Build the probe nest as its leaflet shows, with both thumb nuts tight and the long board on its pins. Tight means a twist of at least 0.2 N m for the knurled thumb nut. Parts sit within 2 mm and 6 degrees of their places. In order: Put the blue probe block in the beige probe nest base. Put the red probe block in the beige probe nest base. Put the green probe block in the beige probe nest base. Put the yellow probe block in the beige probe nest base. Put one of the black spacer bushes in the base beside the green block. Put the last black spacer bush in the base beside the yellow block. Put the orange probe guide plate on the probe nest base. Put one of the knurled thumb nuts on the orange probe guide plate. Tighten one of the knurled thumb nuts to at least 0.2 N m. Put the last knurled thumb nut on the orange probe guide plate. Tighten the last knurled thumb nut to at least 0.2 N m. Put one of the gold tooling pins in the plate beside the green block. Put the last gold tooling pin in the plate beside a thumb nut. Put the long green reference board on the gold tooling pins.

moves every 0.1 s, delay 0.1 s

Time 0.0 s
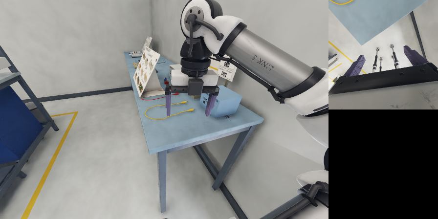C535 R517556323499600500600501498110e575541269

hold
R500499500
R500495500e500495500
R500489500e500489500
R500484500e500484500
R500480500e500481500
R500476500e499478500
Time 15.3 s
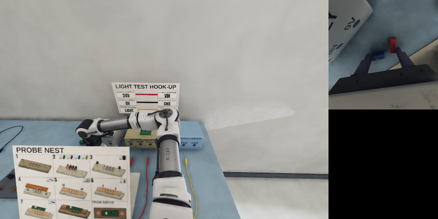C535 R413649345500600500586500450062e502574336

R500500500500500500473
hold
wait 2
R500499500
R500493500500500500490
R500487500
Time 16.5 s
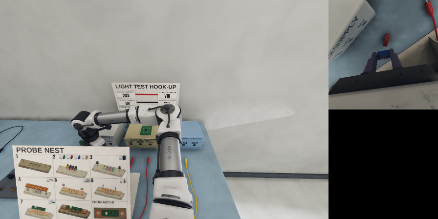C535 R413637345500600500586500450035e503569335

R500491500
hold
hold
hold
R498492503500504499500
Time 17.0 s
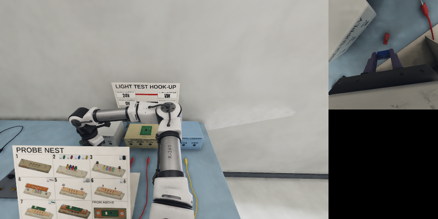C535 R413634345500600500586500450035e503566335

R497483506500508499500
R495471510500513500500
R493461514501517500500
R488452514501522500500
R481446511500526500500
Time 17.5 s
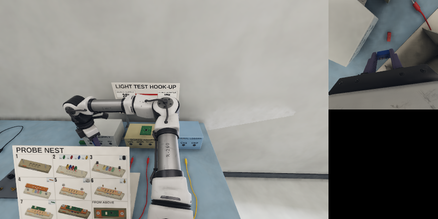C535 R411620349500600500573500432035e500560333

R475445505500527500500
R470447498501527500500
R465451492501526500500
R463455488501525501500
R465460488501523501500
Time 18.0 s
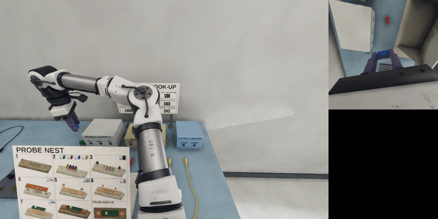C535 R395591349501600500531500405035e484547327

R470465489500520500500
R475471491500516500500
R480478492501513501500
R487485495501509501500
R493491498500505500500
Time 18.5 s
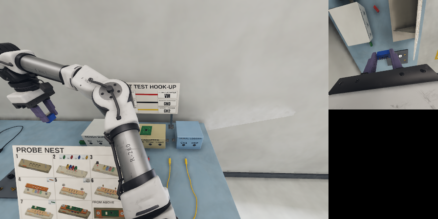C535 R381575344500600500499500400035e466541319

R497496499
hold
R500500500
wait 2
B499502500
B498505500
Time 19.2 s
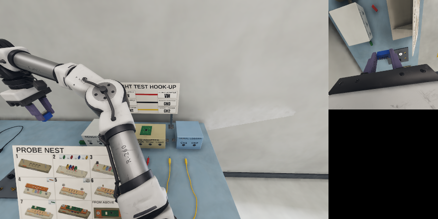C535 R380574344500600500497500400035e463540317

B497509500
B497512500
B496516500
B494519499
B493523499
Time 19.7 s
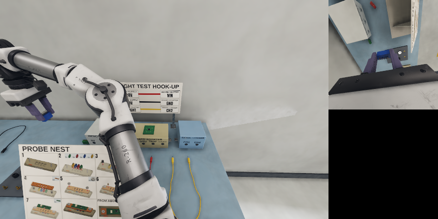C535 R380574344500600500497500400035e463540317

B492526500
B491529500
B490531500
B489533499
B489536499
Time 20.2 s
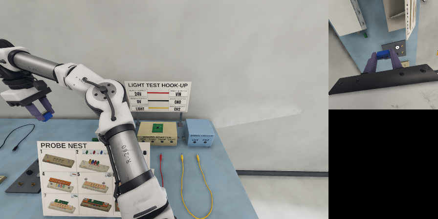C535 R380574344500600500497500400035e463540317

B488538500
B488540500
B487542500
B487543499
B486544499
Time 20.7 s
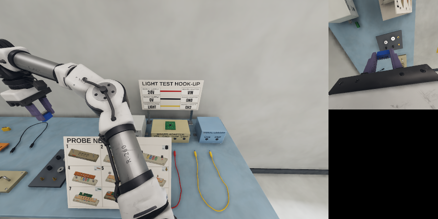C535 R380574344500600500497500400035e463540317

B486544499
B486545500
B486545500
B486545500
B486544499
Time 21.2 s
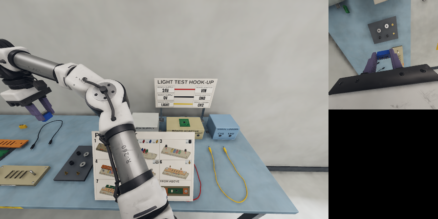C535 R380574344500600500497500400035e463540317

B486544499
B487543499
B487541500
B488539500
B488538500
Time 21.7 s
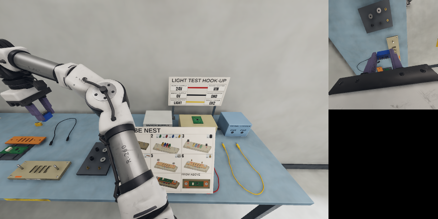C535 R380574344500600500497500400035e463540317

B489536499
B490533499
B491530500
B491528500
B492525500
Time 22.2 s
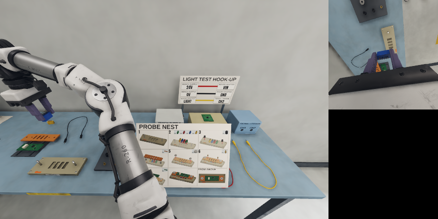C535 R380574344500600500497500400035e463540317

B493522500
B494518500
B495515499
B496512500
B498508500
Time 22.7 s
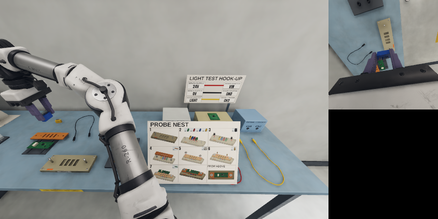C535 R380574344500600500497500400035e463540317

B499504500
hold
hold
hold
hold
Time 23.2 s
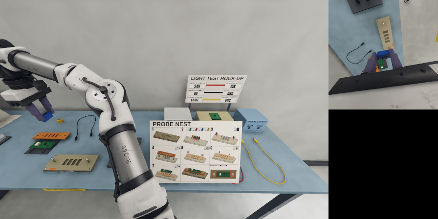C535 R380574344500600500497500400035e463540317

R499508499
R497518498
R495531498
R494541497500499500500
R493550496
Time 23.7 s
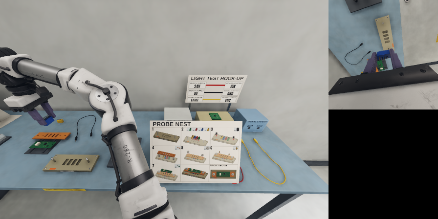C535 R379581343500600500497500400035e463543319

R492555496
R491557495
R491557495500499500500
R491556495
R492553495500499501500
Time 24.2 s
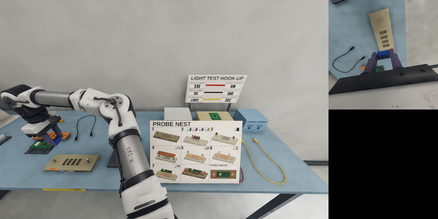C535 R374610341501600500498500400035e463555324

R495546496
R497538498
R498528499
R500521500
R500513500
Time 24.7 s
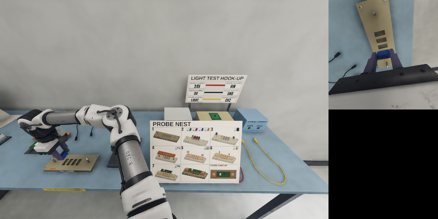C535 R372634339500600500499500400035e461566326

R500508500
R500504500
R500502500
R500501500
R500501500
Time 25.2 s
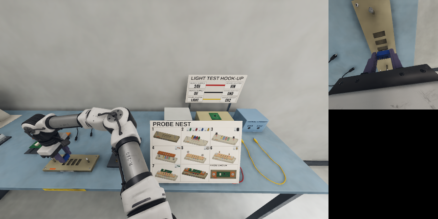C535 R372638339500600500499500400035e461568327

hold
hold
hold
R500505501
R499510502
R498514502
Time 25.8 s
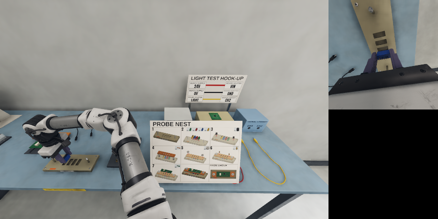C535 R372640339500600500499500400035e461569327

R498513502
R499510501
R501506500
R502505500
R502505500
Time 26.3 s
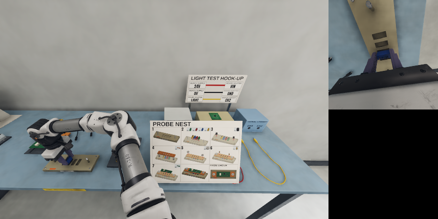C535 R371645340500600500499500400035e460572327

R501505499
R500505500
R500505500
R500505500
hold
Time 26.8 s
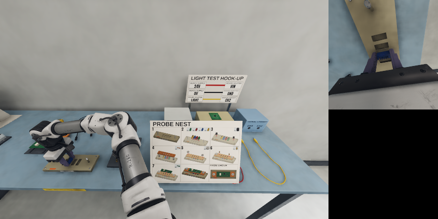C535 R372648340500600500499500400035e460573327

hold
R500503500500499499514
R500503500500499500511
R500503500500500500500
hold
hold
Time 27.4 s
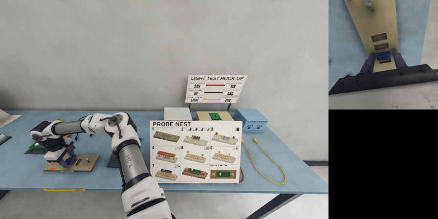C535 R372648340500600500499500400049e460574327

hold
hold
hold
R500491500
R500480500500500500504
R500467500
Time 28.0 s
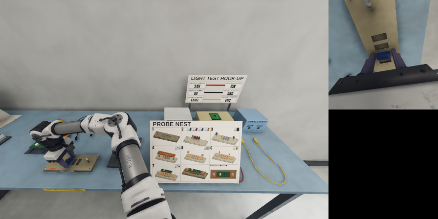C535 R372647340500600500499500400046e460573327

R501456500
R504447500500502500500
R508442500500505500500
R514442501500508500500
R520444502499511499500
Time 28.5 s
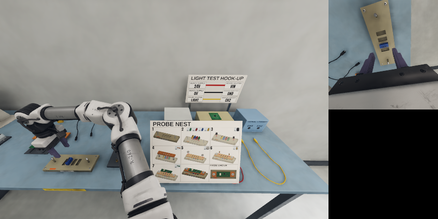C535 R373623340500600500496500400050e463561326

R529449503499516499500
R536453503500521500500e533478503
R543459503500524500500e540486506
R547465504500527500500e543490506
R550469504500528500500e545488503
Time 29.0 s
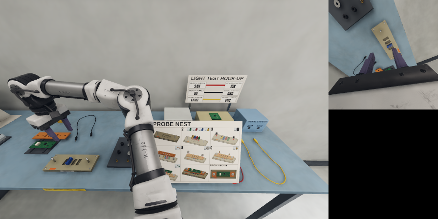C535 R390595341500600500464500407050e479548327

R550471504499528499500e544493502
R546474503499526499500e539495500
R540478503499523500500
R532482503500519500500
R525486502500514499500
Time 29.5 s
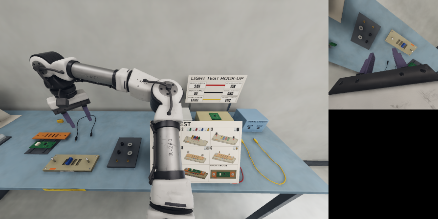C535 R415580343499600500425500434050e502543327

R517491502500509499500
R510495501499506500500
R504498500
hold
R500500500
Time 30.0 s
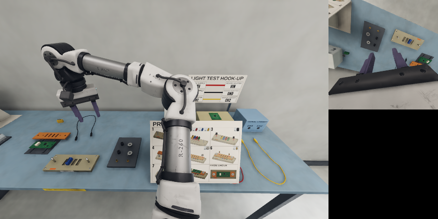C535 R423576343500600500415499447050e509540324

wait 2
B501498500
B502494500
B504489500
B506485500
B508481500
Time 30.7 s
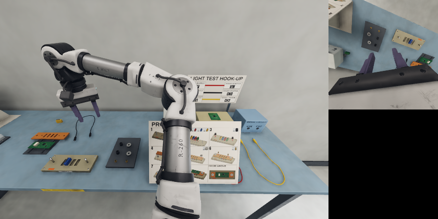C535 R423576343500600500415500447050e509540324

B510478500
B511474500
B512471500
B513468500
B514465500
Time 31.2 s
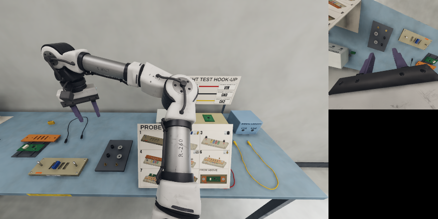C535 R423576343500600500415500447050e509540324

B516462500
B517460500
B517458500
B517457500
B518457500
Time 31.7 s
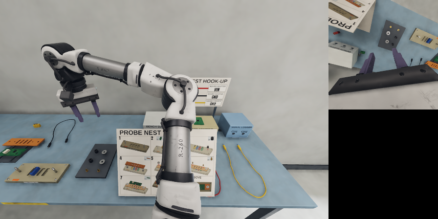C535 R423576343500600500415500447050e509540324

B519456500
B519456500
B518456501
B517457500
B517458500
